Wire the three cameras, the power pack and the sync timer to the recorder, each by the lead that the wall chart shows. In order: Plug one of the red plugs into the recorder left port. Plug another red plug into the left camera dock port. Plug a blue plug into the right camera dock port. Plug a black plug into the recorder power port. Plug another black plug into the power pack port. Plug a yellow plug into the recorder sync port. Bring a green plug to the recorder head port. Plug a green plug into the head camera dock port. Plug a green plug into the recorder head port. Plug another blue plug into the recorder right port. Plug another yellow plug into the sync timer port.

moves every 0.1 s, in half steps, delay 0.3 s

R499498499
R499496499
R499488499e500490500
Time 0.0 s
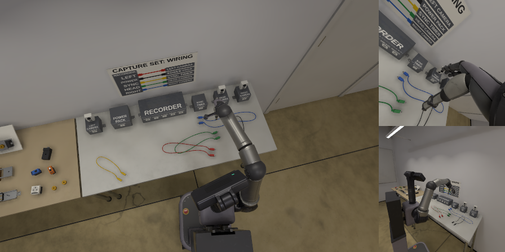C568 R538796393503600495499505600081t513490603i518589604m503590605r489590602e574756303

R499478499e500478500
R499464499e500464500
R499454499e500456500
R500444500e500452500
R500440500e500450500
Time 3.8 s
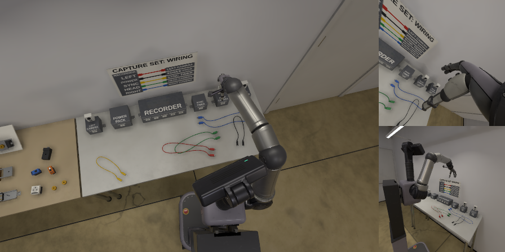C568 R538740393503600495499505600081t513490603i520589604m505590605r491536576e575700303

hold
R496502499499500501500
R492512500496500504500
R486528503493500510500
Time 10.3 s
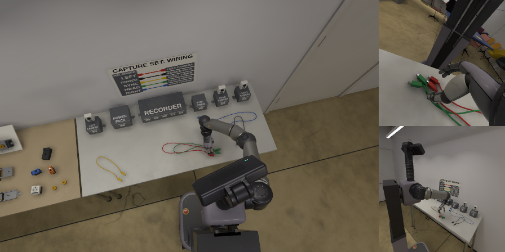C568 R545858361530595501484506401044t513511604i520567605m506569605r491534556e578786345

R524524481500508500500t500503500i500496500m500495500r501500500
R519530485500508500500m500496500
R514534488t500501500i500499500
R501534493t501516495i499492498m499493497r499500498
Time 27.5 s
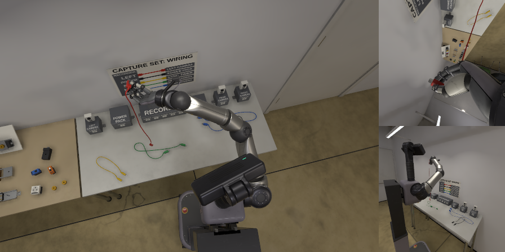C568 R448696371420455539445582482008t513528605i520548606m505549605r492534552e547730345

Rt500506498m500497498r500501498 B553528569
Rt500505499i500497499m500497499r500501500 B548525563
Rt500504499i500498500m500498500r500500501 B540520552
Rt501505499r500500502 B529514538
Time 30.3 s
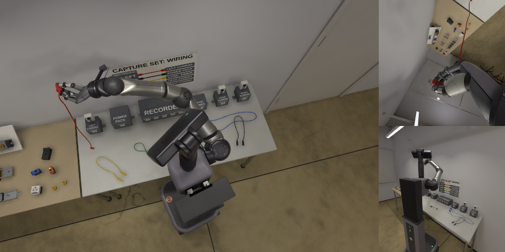C568 R389697369411455510455582465009t512527605i520548605m505549605r492535551e496730375

Rr500501498
hold
Rm499496498
Rt501507498
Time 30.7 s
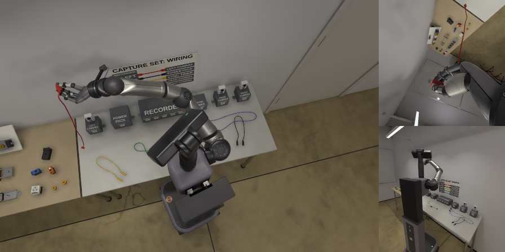C568 R389697369411455510455582465008t513528605i520548606m506549606r492535551e496730375

hold
Rt501506499m500497499r500499500
Rr500499501
hold
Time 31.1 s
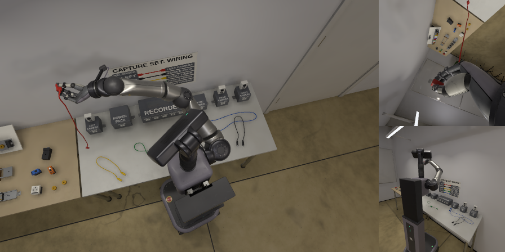C568 R389697369411455510455582465008t513528605i520548606m505549605r492536549e496730375

Ri500498499
Rt501505498r500500501
Rt501504499m500498499
Rr500500502
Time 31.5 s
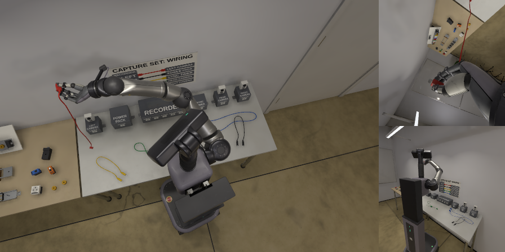C568 R389697369411455510455582465008t513527605i520548606m505549606r492535550e496730375

Rt501505499m500497499
Rt501507498
Rr500500499
Rt501506498
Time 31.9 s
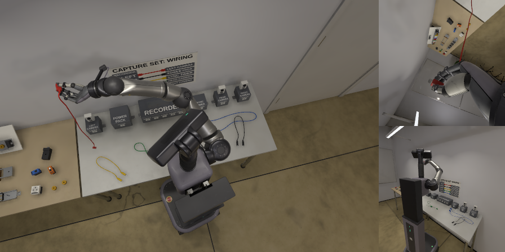C568 R389697369411455510455582465009t513527605i520548605m506549605r492535552e496730375

Ri499497499m499496498
Ri499496499
Rt501508498m499495498r500500499
Rt501510497i499495499m500495498r500501498
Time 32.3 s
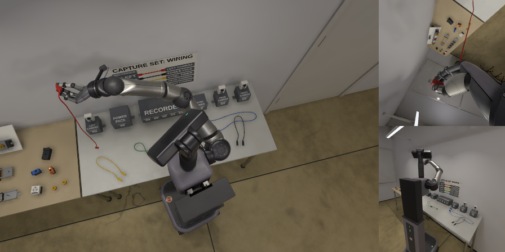C568 R389697369411455510455582465008t513528604i520548605m506549606r492535551e496730375

Rt501511497
Rt501510497i499495498r500501498
Rt501509497r500501498
Rt501508498i499496498m500496498r500500499
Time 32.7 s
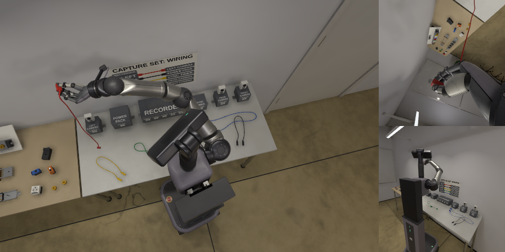C568 R389697369411455510455582465008t513528604i520548606m505549605r492535550e496730375

Ri499496499
Rt501509498m499495498
hold
hold
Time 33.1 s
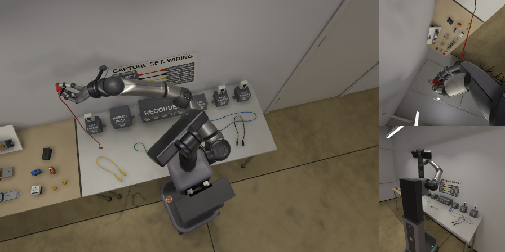C568 R389697369411455510455582465008t513528604i520548605m506549605r492536548e496730375

Rt501506498i499496499m500497499
Rt500505499i500497499r500499501
Rt500504499m500498499r500499502
Rt500504499i500498499r500499503
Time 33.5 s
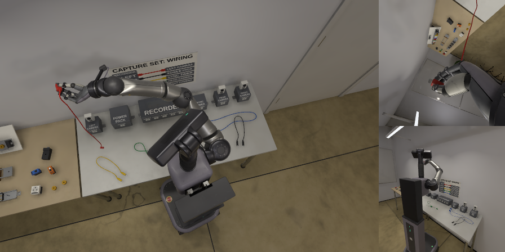C568 R389697369411455510455582465008t513528605i520548606m505549605r492536548e496730375

Rt501504499
Rt501503499r500500503
Rt501504499
Rt501505498
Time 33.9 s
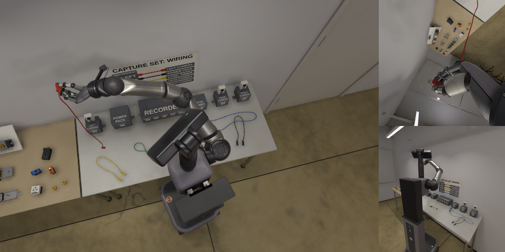C568 R389697369411455510455582465009t512527605i520548606m505549605r492535550e496730375

Rt501507498i499497499m500497499
Rt501508498i499496499m500496499r500500498
Rt501510497i499495498m500495498
R501508496t501511497i499494498m500494498r500500498
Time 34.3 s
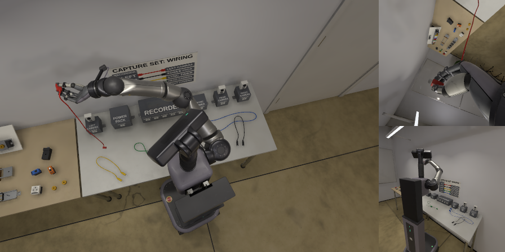C568 R389697369411455510455582465009t513527604i520548606m505549605r492535553e496730375

R507536490501500499500t501510497i499495498r500500498
R514572483503500497500t501509498m499495498r500500498
R522606477503500494500t501508498i499496499m499496498r500501498
R529626472504502493500
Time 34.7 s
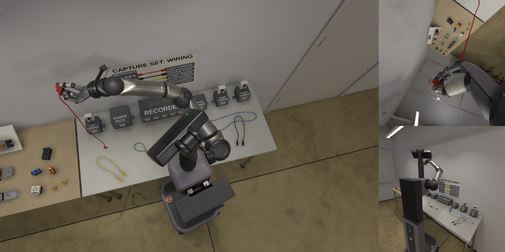C568 R389698369411455510455582465008t513528604i520548605m506549606r492535551e497731376

R535634470504502493500t501507498i499497499
R538636469505502491500t501506499m500497499r500500501e535538539
R538636472504500490500t501505499m500498499
R536636477505500489500i500498499r500499502
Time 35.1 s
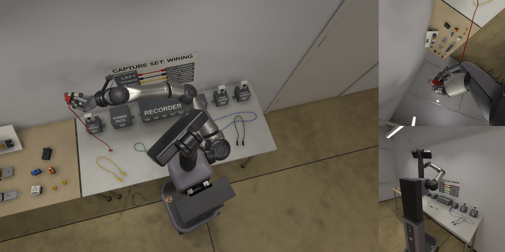C568 R393716365410457510457584467008t513528605i520548606m505549605r492536548e505735384

R538634478507502487500t500504498r500499502
R541634481507502487500t500504499r500499502
R543634483507502487500r500500502
R545636491507504487500t501509498i499496499m500496499r500500501
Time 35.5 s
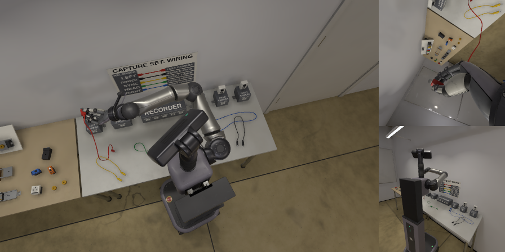C568 R399740361408462509461587470009t513527605i520548605m505549605r492535550e509744391

R549634495507504484500t501511497i499495499m500495498r500501498
R554632499508504483500t501510497
R555632500508504483500t501508498i499496499m500496499
R557634502508504483500t500506499i499497499m500497499r500500499
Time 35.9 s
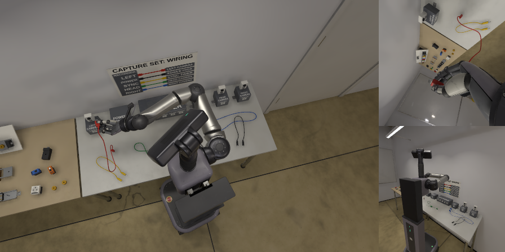C568 R407764359405469510468591475008t513528605i520548605m505549606r492535552e513755395

R558636503507504484500t500505499m500498499
R560634507507506484500t500504499i499498499r500499501
R561634511507506481500r500499502
R560630516507506481500t500503499r500499503
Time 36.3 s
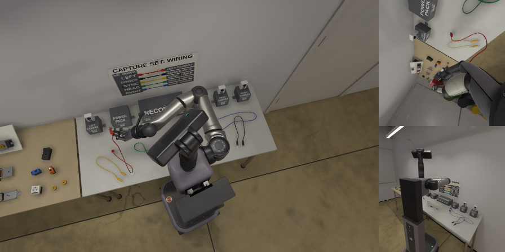C568 R417787359403478511476595480008t513527605i520548606m506549606r492535549e518766397

R557624524507506481500
R557618530507506481500m500499499r500500502
R555616536505506483500
R555618541505506483500t500505499m499498500
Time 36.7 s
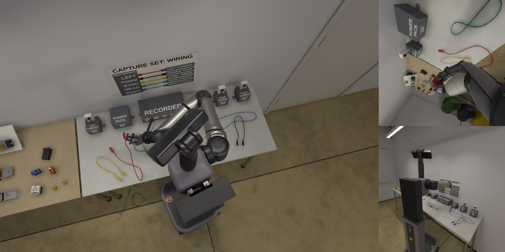C568 R428811362402488513486598484009t513527605i520548606m506549606r492534552e525777398

R553620551504506484500t501506498m499497499
R551620563505506486500t501507498i500497499r500500499
R545616571504504487500t501506498r500500498
R540610580503504489500t501507498
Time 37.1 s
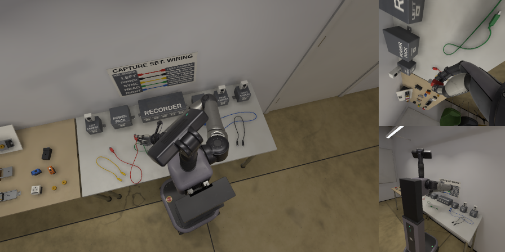C568 R437832368401497517495599488009t512527605i520548606m505549606r492534553e533785397

R533600587503502491500t501508498i499496499m500496498r500501498
R526586589
R520566575r500501498
R513544553
